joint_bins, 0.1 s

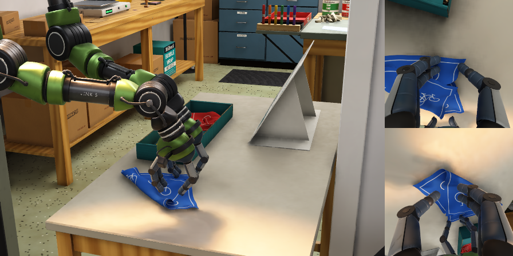R joints -19 15 67 -4 -51 -158, 557 -37 47, -17 13 -98, -99 -3 17, 32, tips 0 -25 145, 12 24 146, -12 24 147. L joints -16 5 74 -21 -44 -145, 536 121 17, -1 0 -100, 99 14 -1, 32, tips 0 25 145, 12 -24 146, -12 -24 147. Torso joints 770. Base. Camera 1007 -1136 621, -32 89 -34, 94 33 -1

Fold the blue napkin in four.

126 131 123 122 135 125 65 128 128 128 128 128 128 128 128 128 128 128 128 128 128 128 69 128 128 128 128 128 128 128 128 128 128 128 128 128
